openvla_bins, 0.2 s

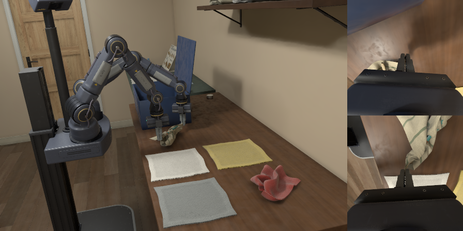R -73 116 1608, 9 93 35, 97 -15 17, 2. L 58 46 1849, 8 94 32, 97 -1 -22, 2. Base. Camera 711, -8 -94 -33

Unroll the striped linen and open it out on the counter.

128 128 128 128 128 128 4 134 126 133 128 128 128 4 128 128 128
